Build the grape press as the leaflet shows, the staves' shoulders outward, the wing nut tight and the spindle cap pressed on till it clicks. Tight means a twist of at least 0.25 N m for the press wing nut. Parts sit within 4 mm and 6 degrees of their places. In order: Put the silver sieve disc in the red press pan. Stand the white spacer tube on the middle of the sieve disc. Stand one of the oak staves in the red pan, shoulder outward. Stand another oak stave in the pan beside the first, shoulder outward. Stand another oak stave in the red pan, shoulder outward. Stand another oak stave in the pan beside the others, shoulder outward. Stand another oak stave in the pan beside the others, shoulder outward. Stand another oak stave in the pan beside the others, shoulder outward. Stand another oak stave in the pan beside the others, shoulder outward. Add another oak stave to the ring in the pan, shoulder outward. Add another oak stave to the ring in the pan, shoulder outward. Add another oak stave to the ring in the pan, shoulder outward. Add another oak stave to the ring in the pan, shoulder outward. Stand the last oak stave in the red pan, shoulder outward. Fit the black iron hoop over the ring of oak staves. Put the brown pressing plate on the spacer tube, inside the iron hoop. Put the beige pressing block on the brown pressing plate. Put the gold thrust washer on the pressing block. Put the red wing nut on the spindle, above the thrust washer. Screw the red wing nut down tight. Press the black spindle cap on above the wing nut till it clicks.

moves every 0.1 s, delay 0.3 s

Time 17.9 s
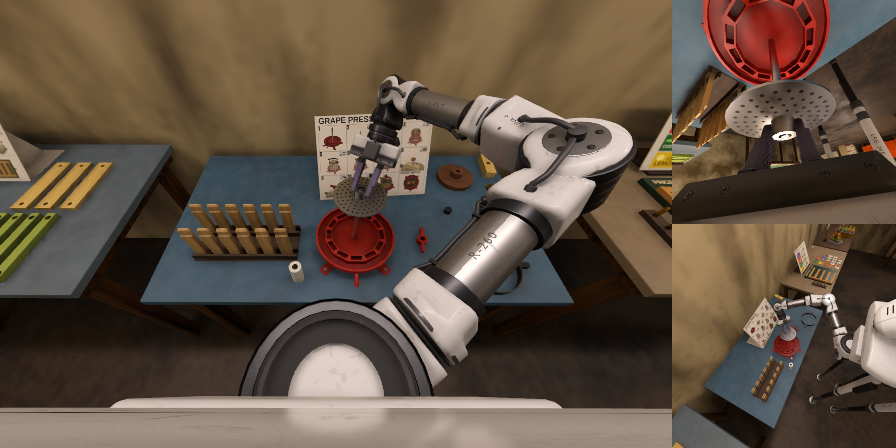C555 R514615353469578446587500451029e566549304 E500554

R499550502
R499550502
R499549502
R500547502
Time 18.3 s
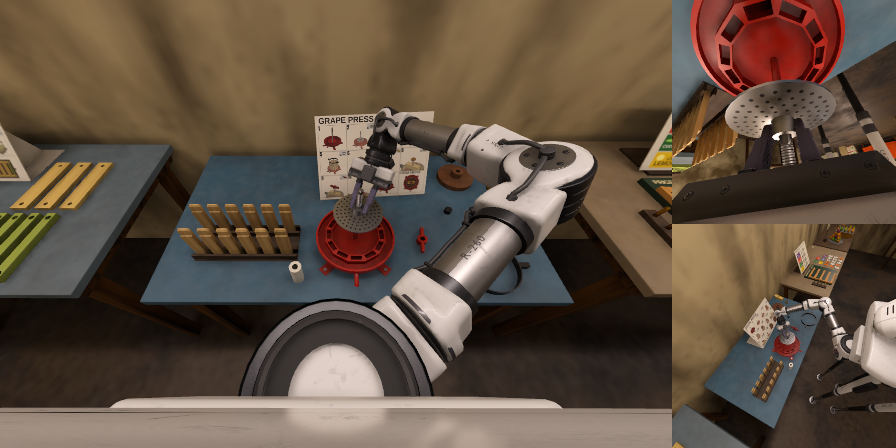C555 R514634353469578446587500451029e567559307 E500554

R500544502
R499539502
R499529501
R499518501
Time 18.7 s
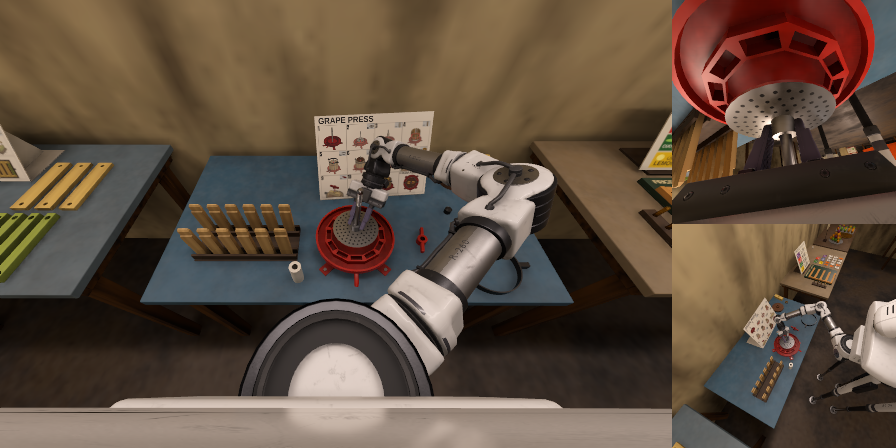C555 R514653353469578446587500451029e566570310 E500554

R499508501
R499502501
hold
hold
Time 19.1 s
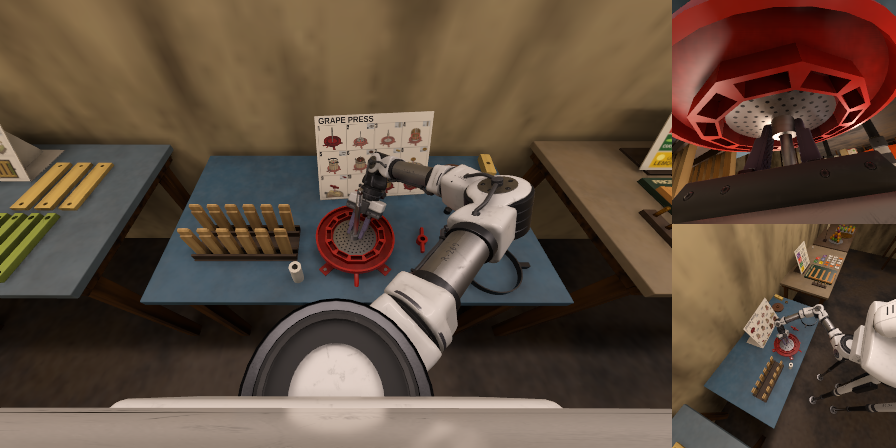C555 R514662353469578446587500451029e565575311 E500554

R499501501500501500527
hold
hold
R500500500500500500500
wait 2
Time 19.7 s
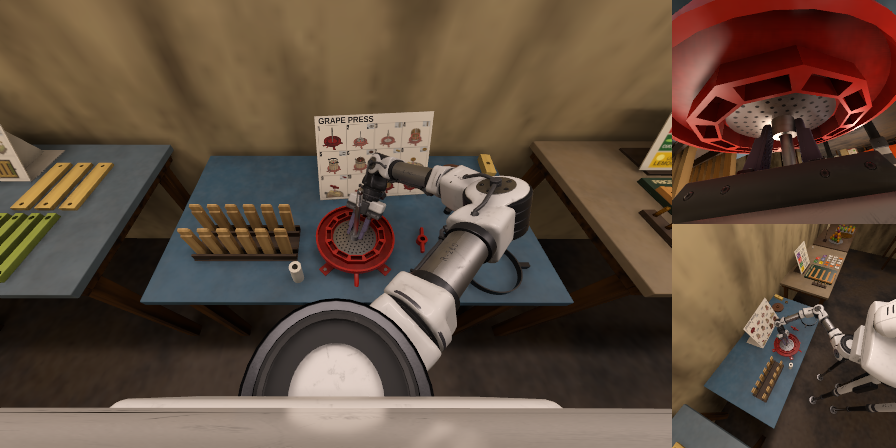C555 R514662354469578446587500450045e564575311 E500554

R502493505
R505482513
R510469520500502500504
R515459523500505500500
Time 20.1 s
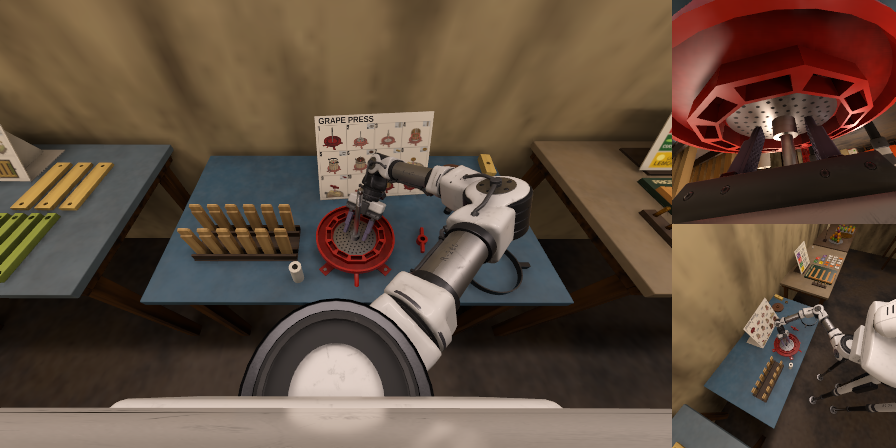C555 R514662353469578446587500450056e565575311 E500554

R520455516500509500500
R525457502500513500500
R530467481500516500500
R534481461500519500500
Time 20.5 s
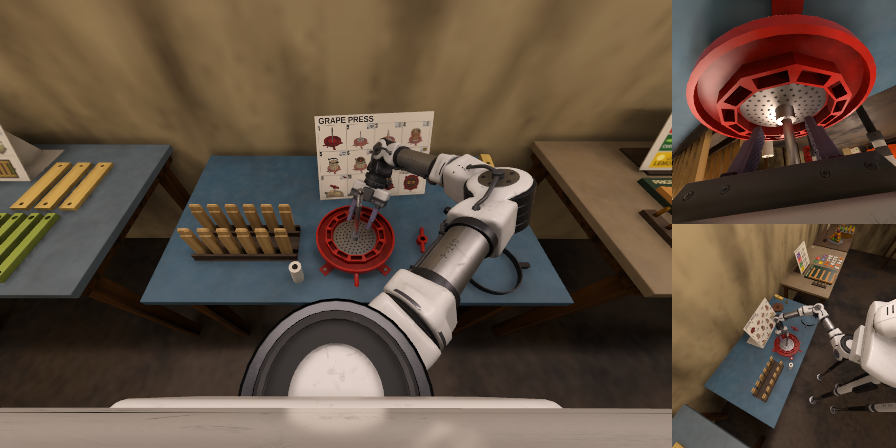C555 R518649361467579448585500447057e564568311 E500554

R530493449500521500500
R519501446500522500500
R499505449499521500500e521482441
R477508454499521500500
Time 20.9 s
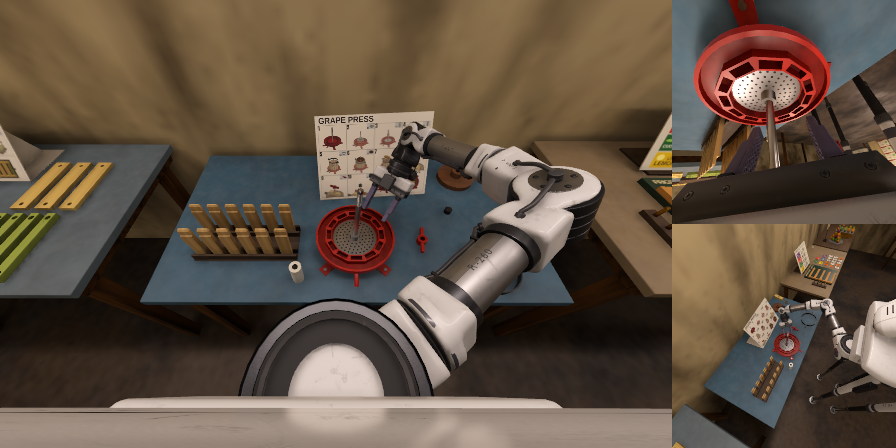C555 R531638352456579457570500428060e578559291 E500554

R456509464500521501500
R443509475500522500500
R435510484500523500500
R431511488500523500500
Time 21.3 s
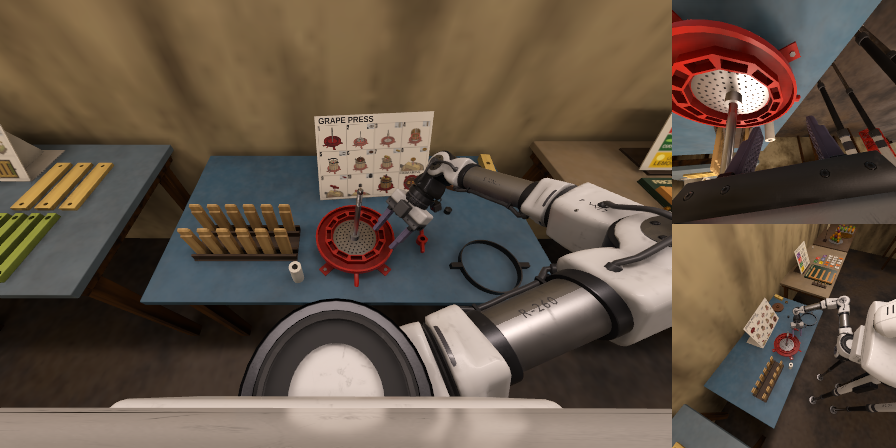C555 R528640332445579472546500411060e584553270 E500554

R429512489500521501500e493493519
R430511491500519500500e487493534
R437511493500514500500e485496541
R451511494e485501540
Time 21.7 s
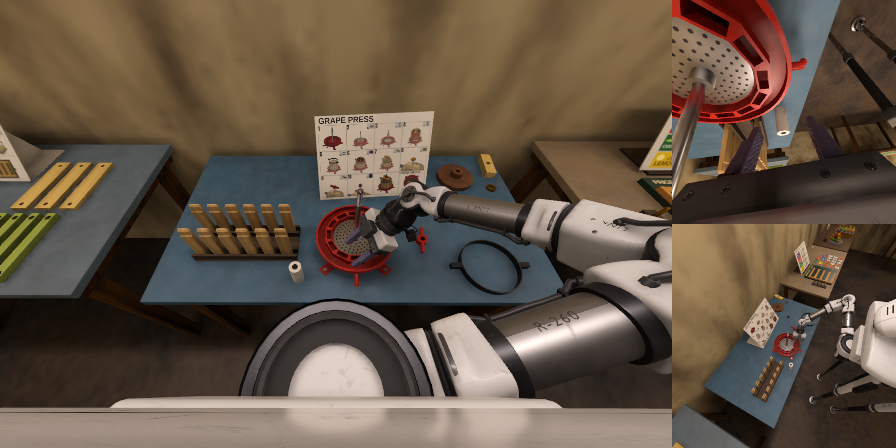C555 R502644326440579490516500401060e582548272 E500554

R469510495e490506528
R486505497
hold
R500500501
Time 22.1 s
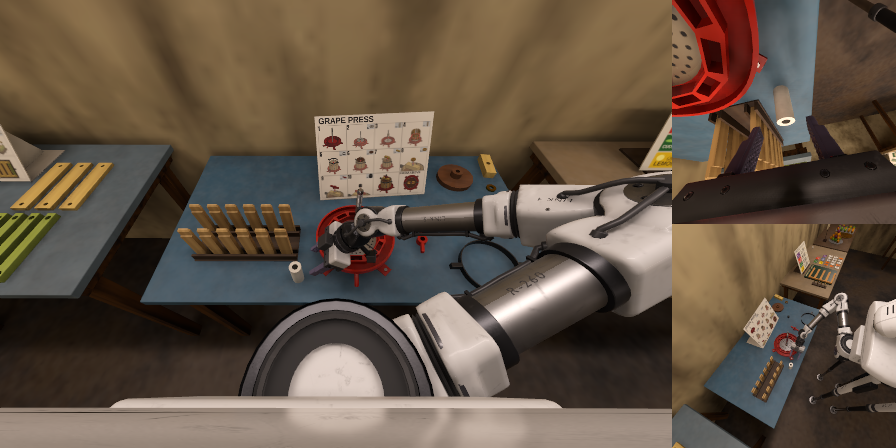C555 R479649322439579500500500400060e577548286 E500554

hold
R499502501
R492511502
R485521504
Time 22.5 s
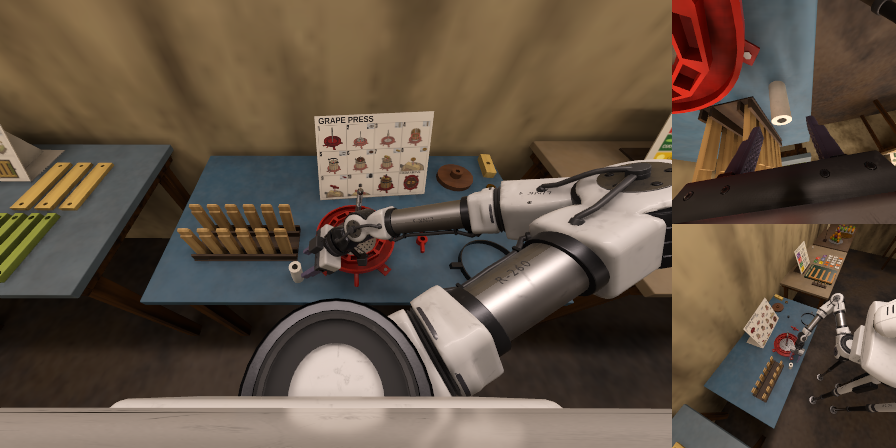C555 R477649322439579500500500400060e576548287 E500554

R481528505
R481527505
R484521503
R488514502
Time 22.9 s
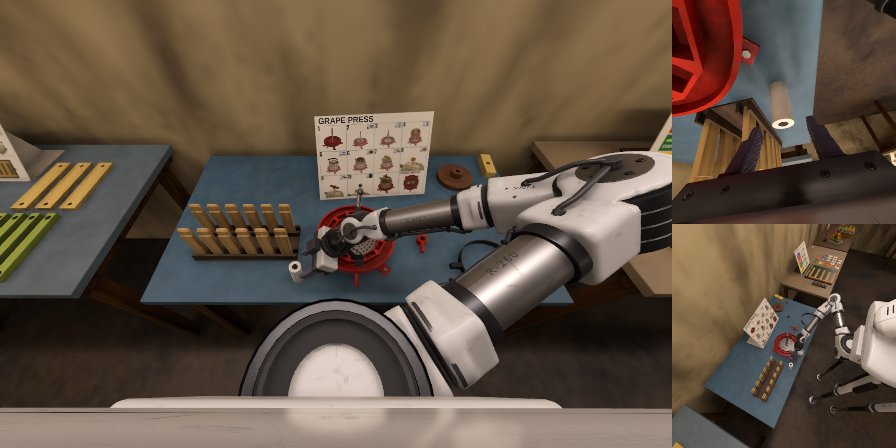C555 R474653323439579500500500400060e573549294 E500554

R493507501
hold
hold
R501500500500500501460
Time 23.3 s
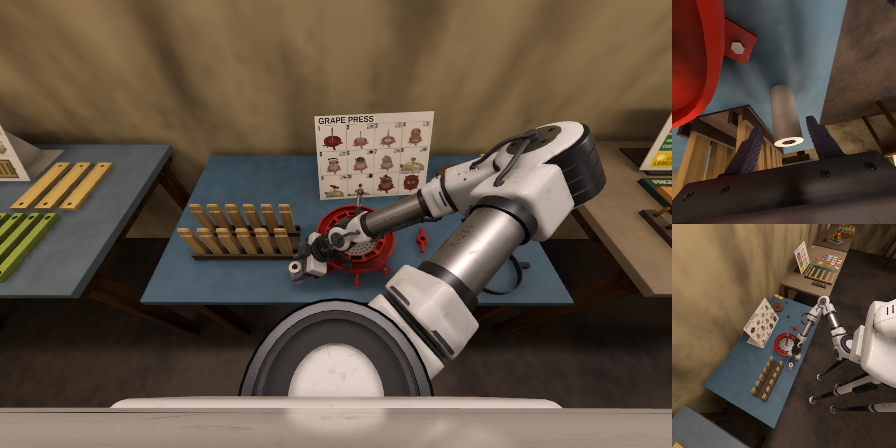C555 R467663324439579499501500400060e562549309 E500554

R500500500500500501460
R500500500500500500460
hold
R500500500500500500460
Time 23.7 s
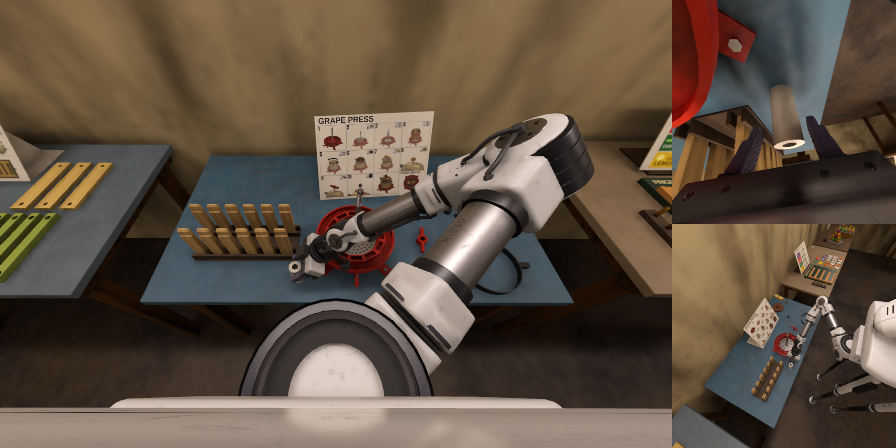C555 R467663324438579500500500400060e563551308 E500554

R500500500500500500460
R500500500500500500490
R500500500500500500490
R500500500500500500490
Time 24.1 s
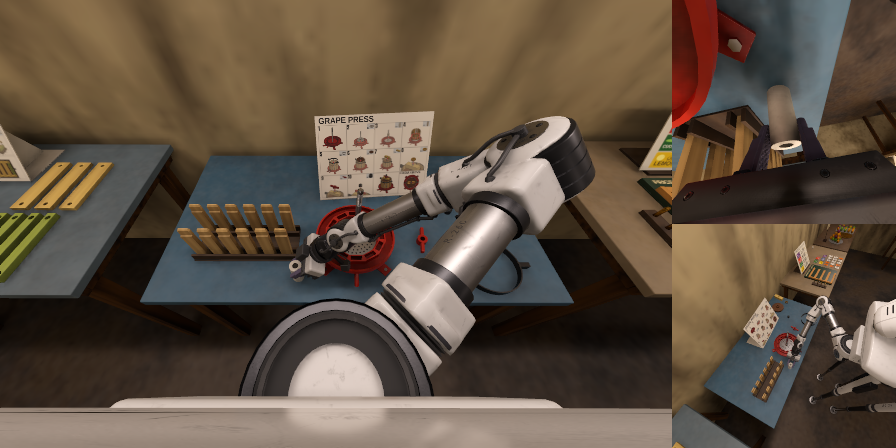C555 R467663324438579500501500400034e562550308 E500554

hold
hold
hold
hold
hold
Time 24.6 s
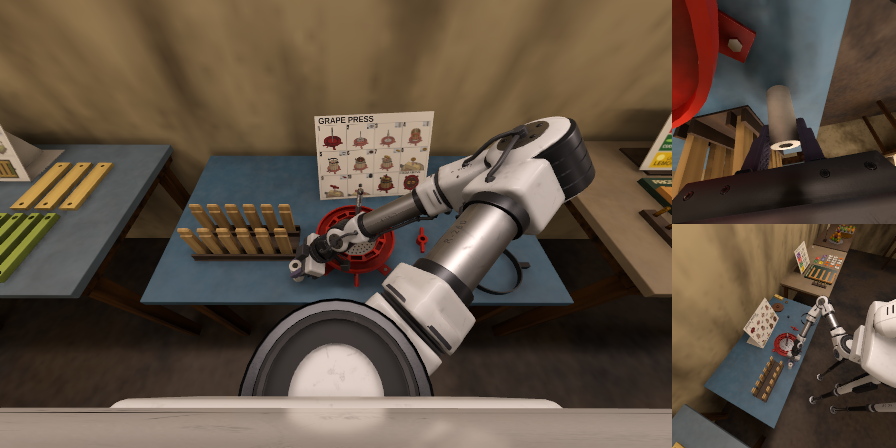C555 R467663324438579500501500400034e562550308 E500554

R501484499
R501466499e515486476
R504444502e524481459
R506433505e532490448
R513429510e536500442
R519432515500500501500e534513446
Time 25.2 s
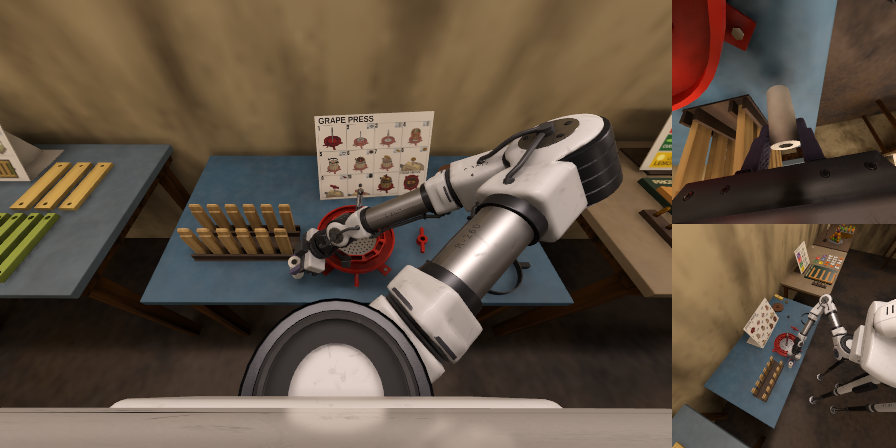C555 R468651324439579500500500400034e567544300 E500554

R527436520e528519453
R533440523e519513462
R538443526e511506471
R541446529e506501479
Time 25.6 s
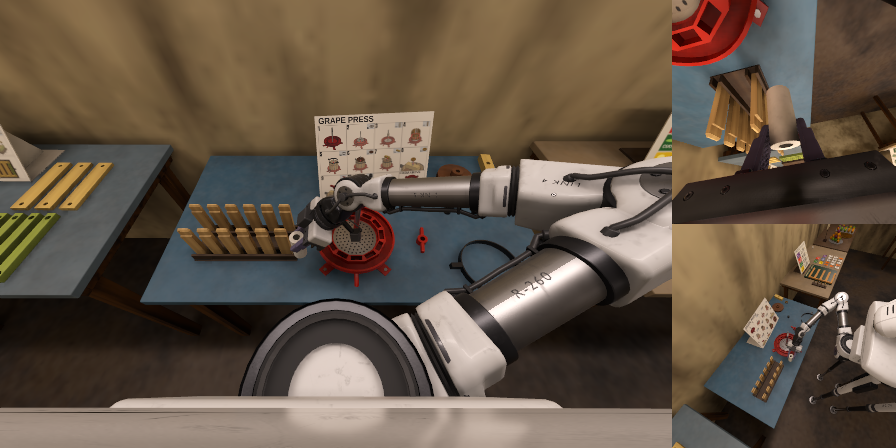C555 R475624330439579500500500400034e579546279 E500554

R545450531e504501486
R547453532e502499492
R547459532e500499499
R544467530e499499504
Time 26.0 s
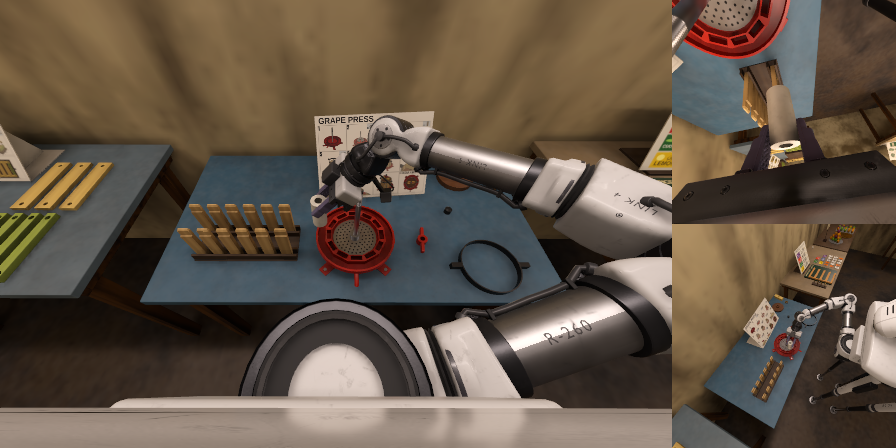C555 R491602340439579500500500400034e582547269 E500554

R535486523e500503505
R524503516e501507505
R512510509e501507504
Re500503503
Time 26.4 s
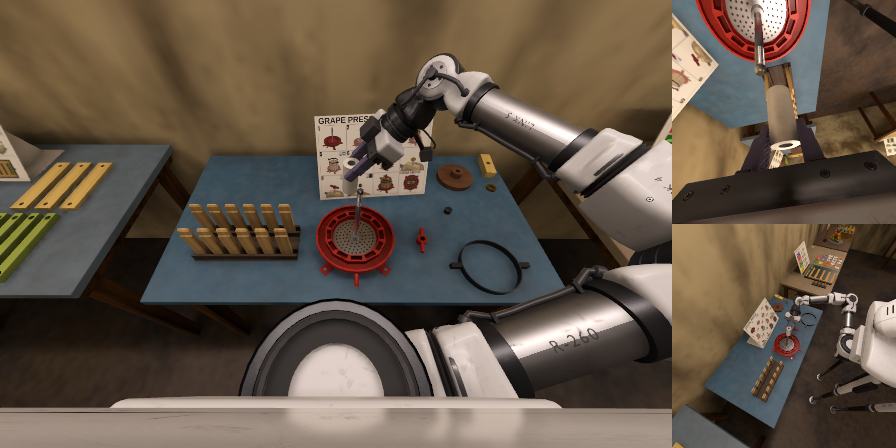C555 R508589352438579500500500400034e582547270 E500554

hold
hold
hold
R502506500
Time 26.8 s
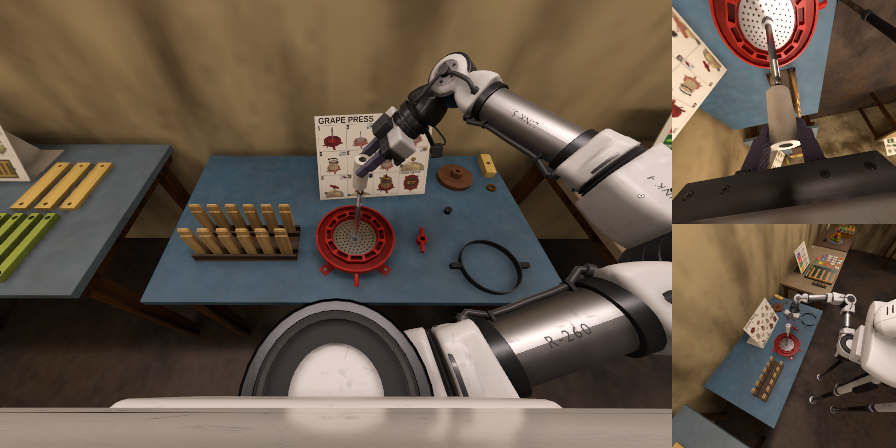C555 R511591354438579500500500400034e583548271 E500554

R503511500
R503514499
R502514499
R502519500
R502526502
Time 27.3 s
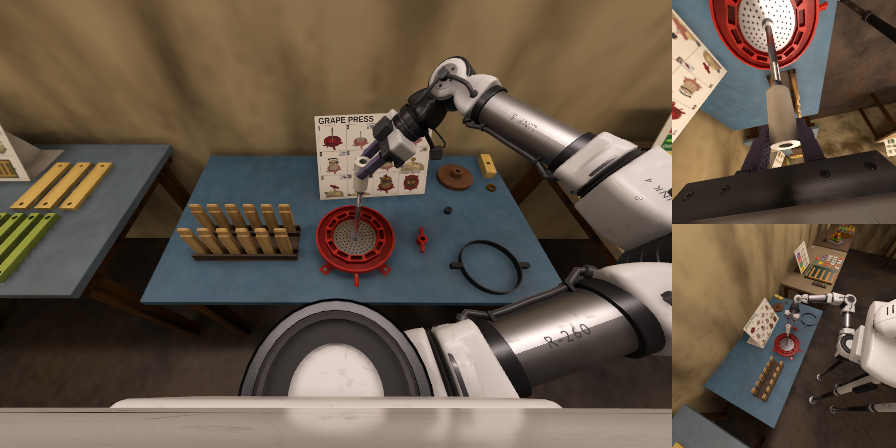C555 R512594354438579500500500400034e583550270 E500554

R502538502
R502548501
R501552501
R501552501
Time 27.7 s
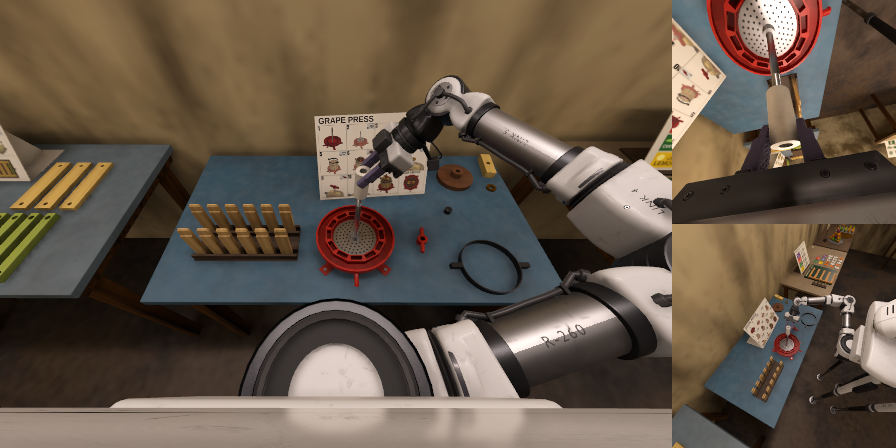C555 R513603354438579499501500400034e584555271 E500554

R501552501e502526506
R502551501e502526504
R502549500e501526504
R502544500
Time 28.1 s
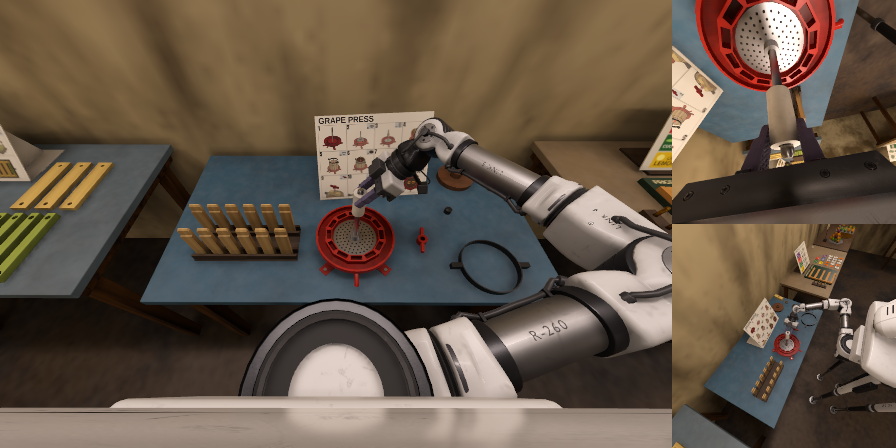C555 R513623354438579499501500400034e586564273 E500554

R502534500
R502522499
R502511500
hold
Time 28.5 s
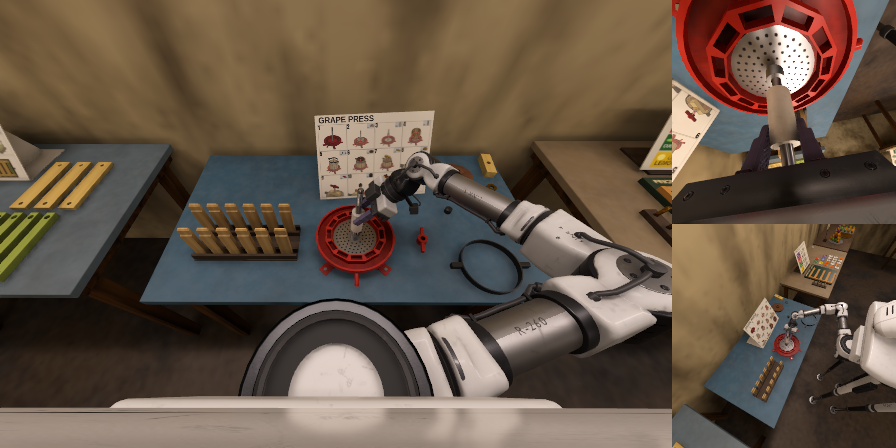C555 R513641354438579500501500400034e586573275 E500554

R502503500
hold
hold
R502503500500500499526
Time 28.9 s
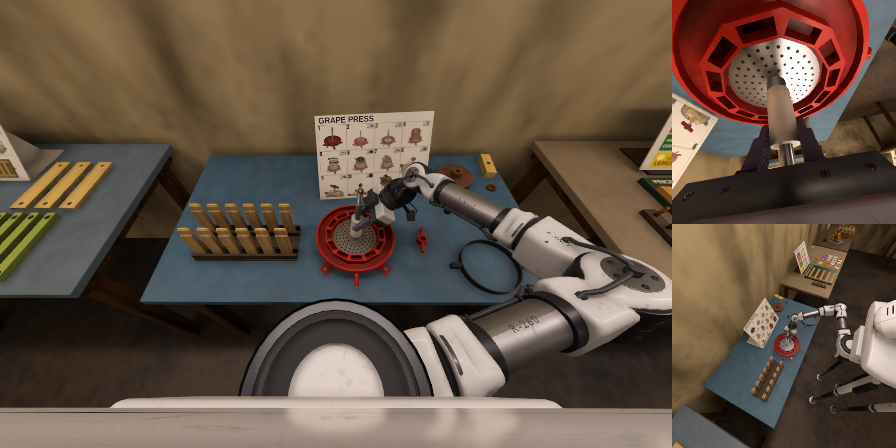C555 R513645354438578500500500400034e586574275 E500554

hold
hold
hold
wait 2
R504493500
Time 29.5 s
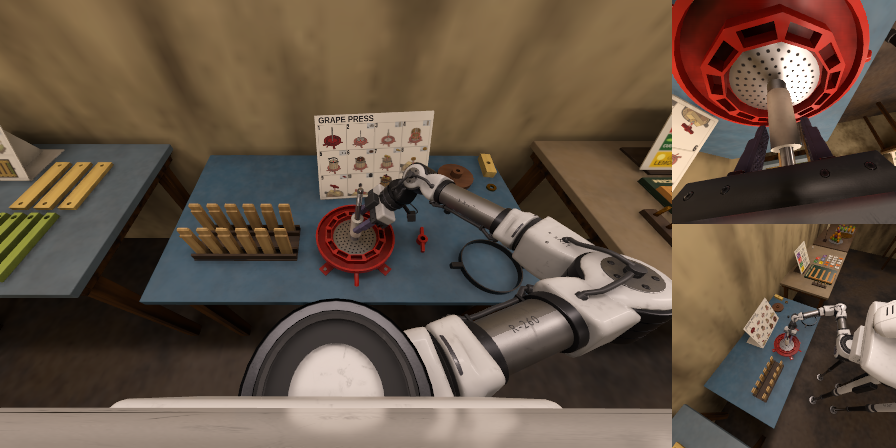C555 R513646354438579500500500400052e586574275 E500554

R513481501
R522468500500496499472
R527459499500488498500
R524457501501476495500
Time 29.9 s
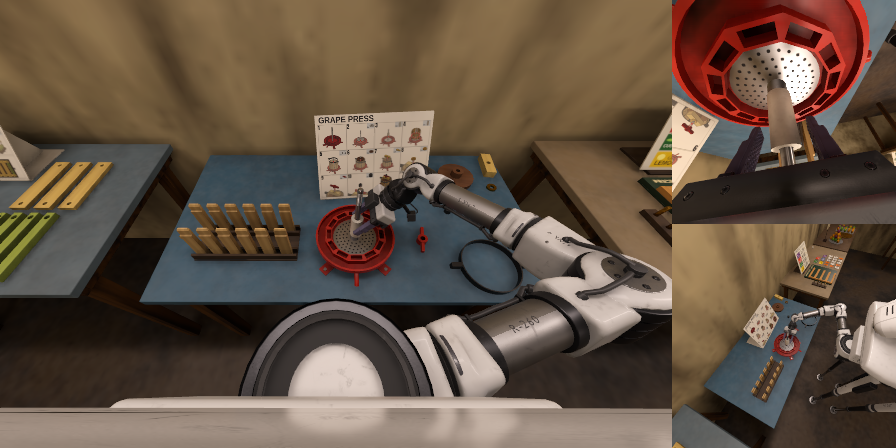C555 R514644353439579500500500400060e586573273 E500554

R517457506502466493500
R505465514502459492500
R492477523503457492500
R481489527505456492500
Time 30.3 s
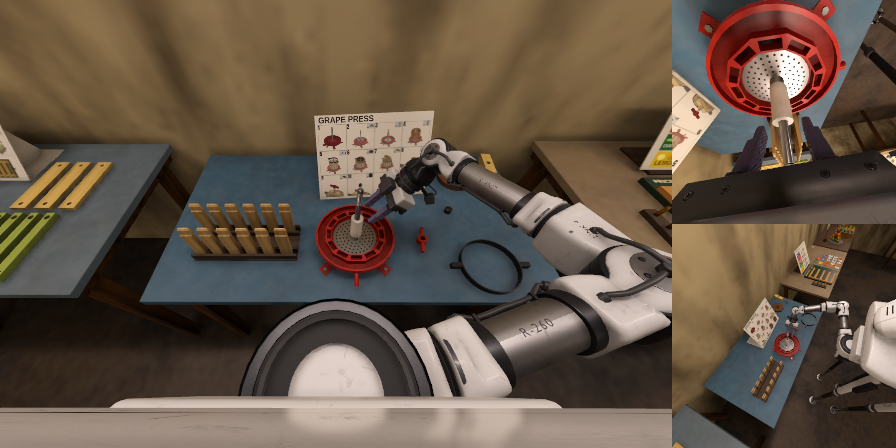C555 R524628354444582488522501402034e584564278 E500554

R474497525507456493500
R470502519507456494500
R468505512508456495500
R467506505509457497500
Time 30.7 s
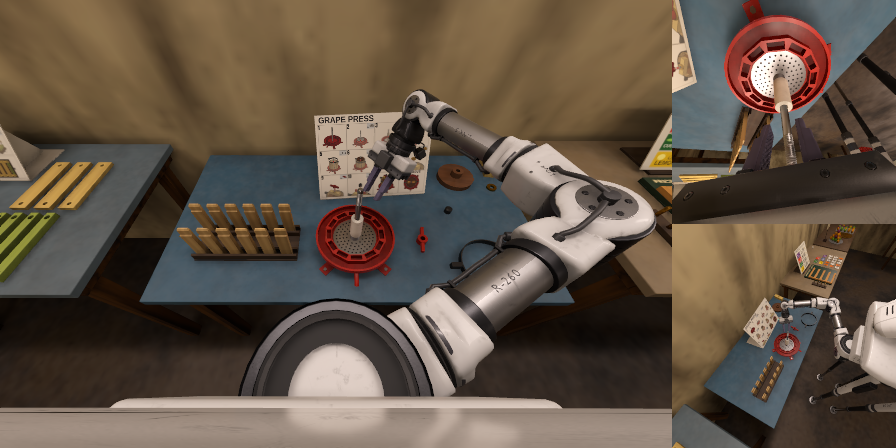C555 R521619362467588466572500431032e571560301 E500554

R466506498509457498500
R466506493509457500500
R467506491510457501500
R468506488509457503500
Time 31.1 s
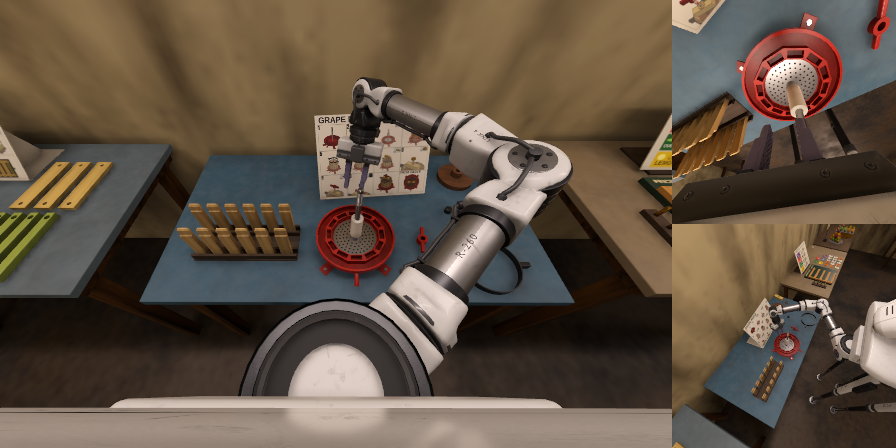C555 R510621367491593464597500477032e562559311 E500554

R467506485508457504500
R466506482508457505500
R465505481507457506500
R463504479506457507500
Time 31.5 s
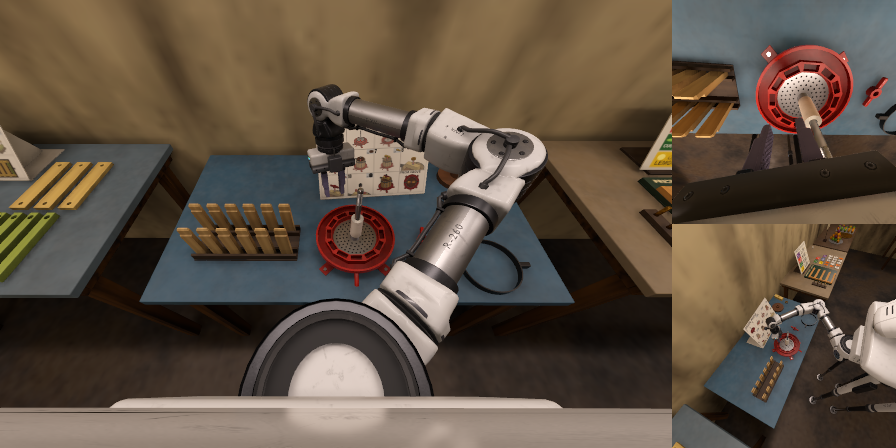C555 R495624362510597478590500544032e557558317 E500554

R461503478505457508500e496511506
R459504477503458509500e494515508
R456506476502459509500
R459510477501468507500
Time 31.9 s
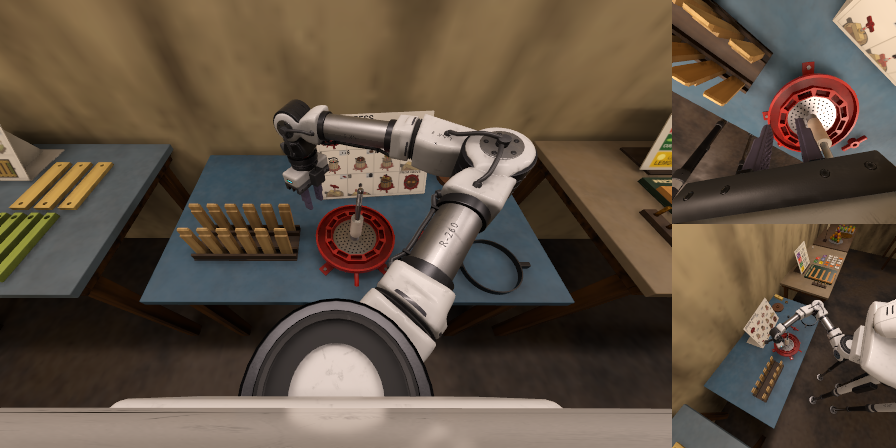C555 R480626355510599494549500587032e555560318 E500554

R466513481500483504500
R479512487
R491507494
R498502498
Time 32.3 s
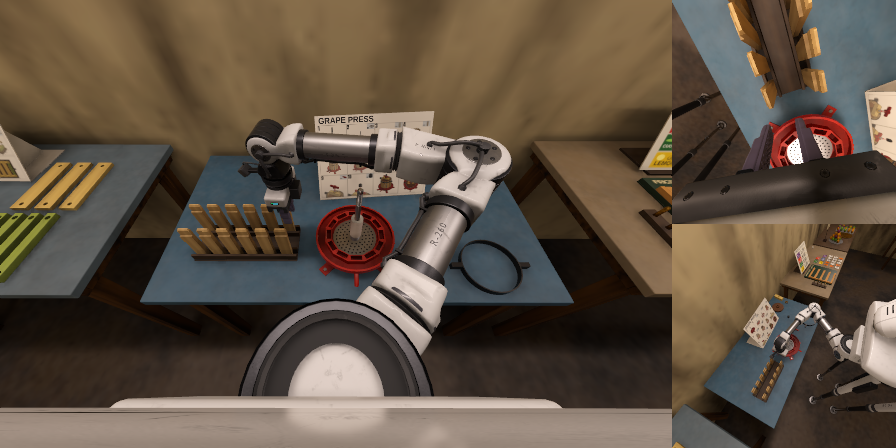C555 R464629345501600500501500600032e550566323 E500554

hold
hold
R499514500
R498527500501501500500
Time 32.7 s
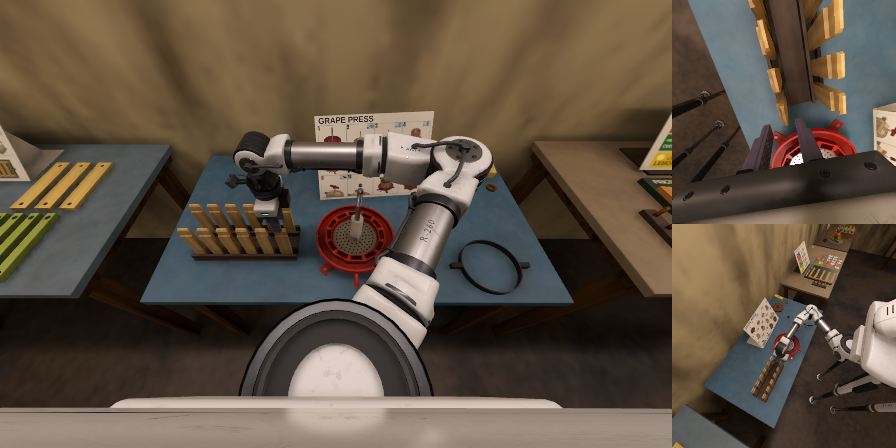C555 R460631343500600500500500600032e548567325 E500554

R497531500
R497523500
R499512500
R500504500
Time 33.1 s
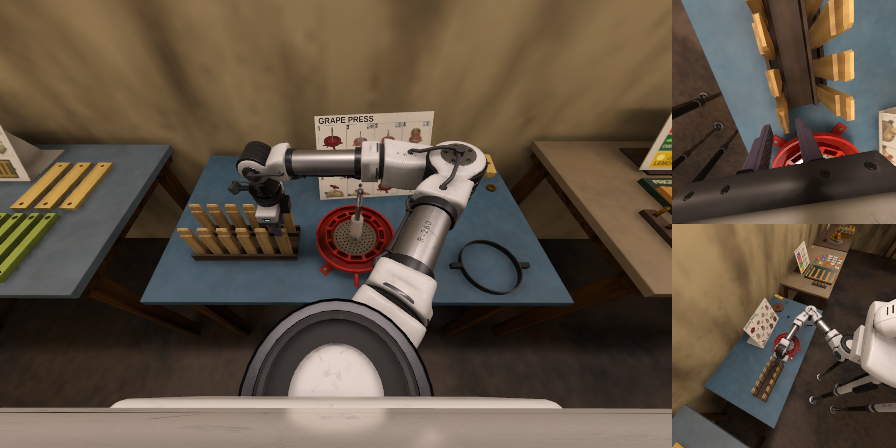C555 R459640343500600500501500600032e547571325 E500554

hold
R500500500500500500468
R500500500
hold
hold
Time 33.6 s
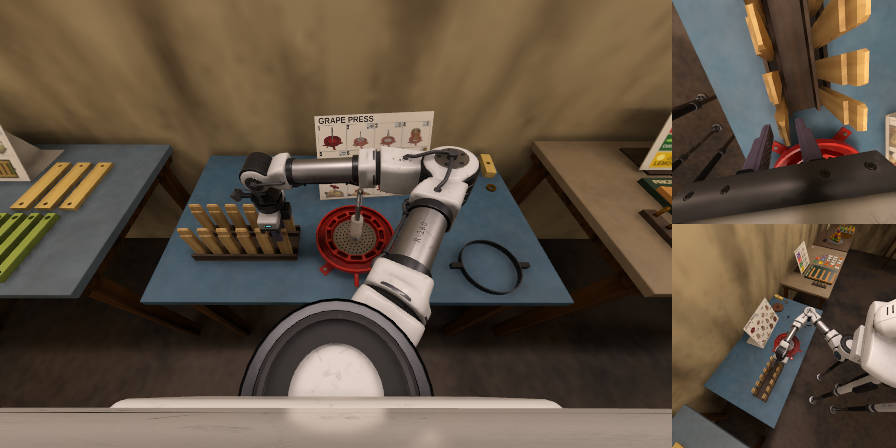C555 R459643343500600500501500600032e547572326 E500554

hold
hold
hold
hold
R500486500
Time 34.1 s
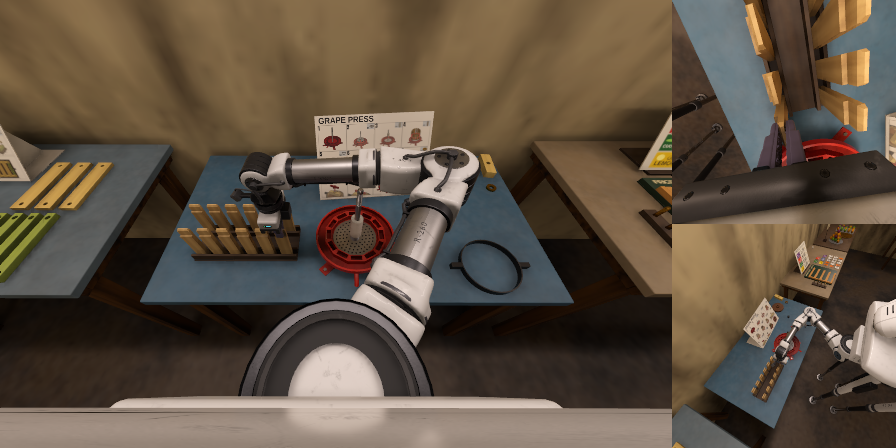C555 R459643343500600500501500600007e547572326 E500554

R501472500500499500500
R506462497500493500500
R514462492500486500500
R530467485500478500500e530489477
R546475480499472500500
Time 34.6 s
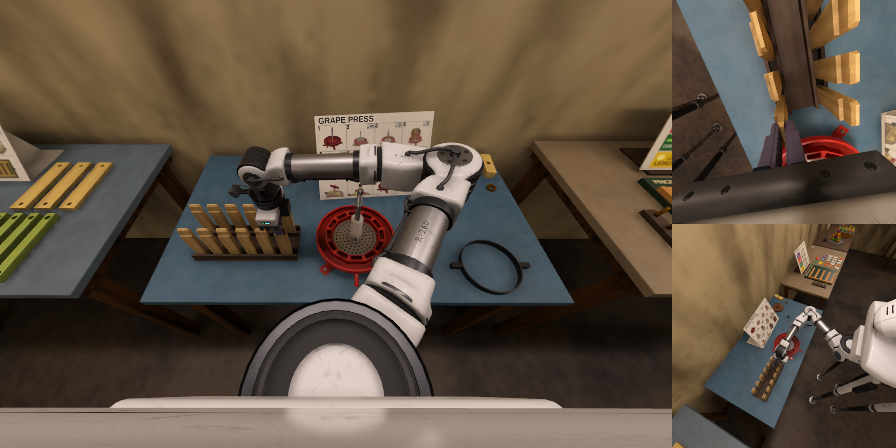C555 R459636343500600501500499600007e548568325 E500554

R556485477499466500500
R560492477499463499500
R561496481500462499500
R562497488500461499500
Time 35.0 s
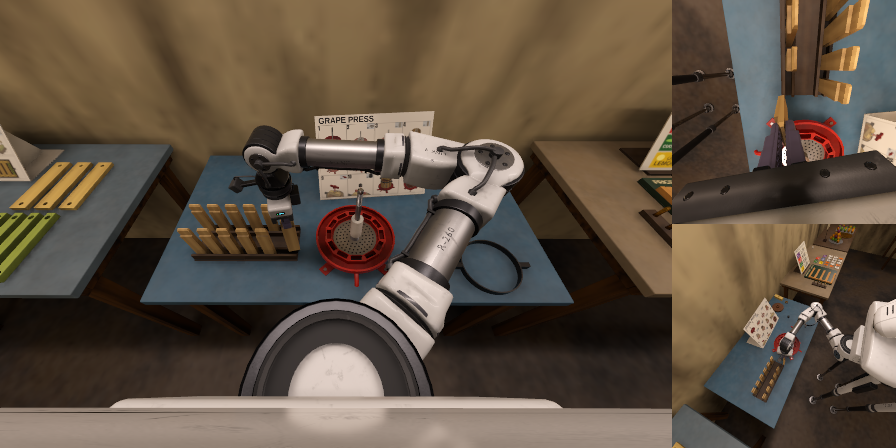C555 R473624337500600501468499595007e563565312 E500554

R563498501499461500500
R564498514499461499500
R561499528500463499500
R557499536500465499500
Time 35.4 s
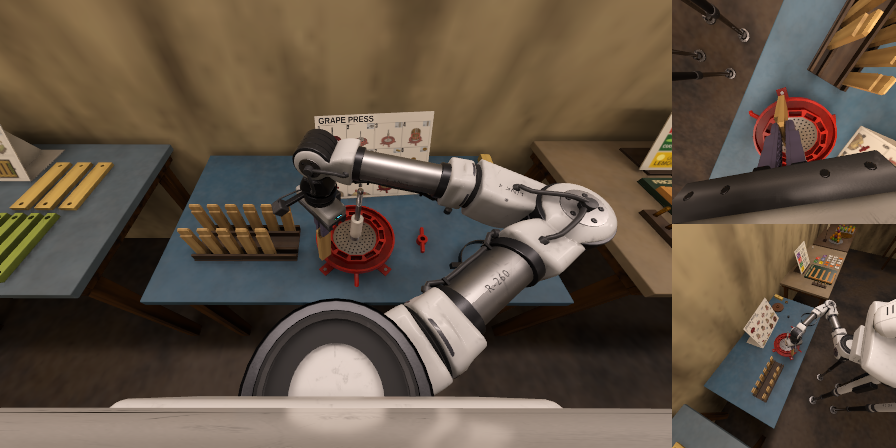C555 R497622330500600501424499565007e580568288 E500554

R553500541500468499500
R550501542500473499500
R540506535501483500500
R528509525
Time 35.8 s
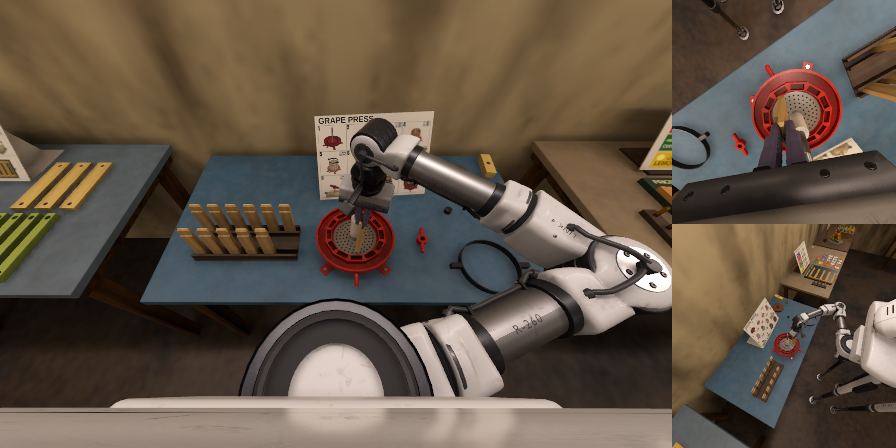C555 R520621341500600500402500520007e585572278 E500554

R515508513
R505504505
R500501501500500499500
hold
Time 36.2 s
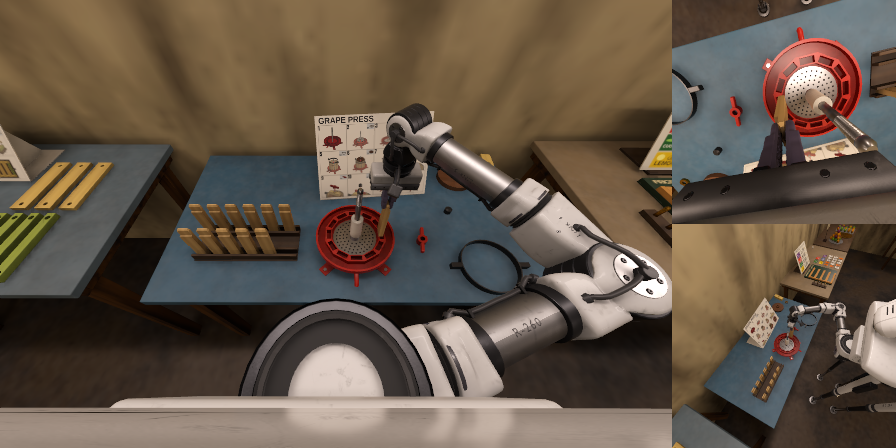C555 R535623353499600500400499500007e585574278 E500554

hold
R500504500
R499509499499500500500
R499512499
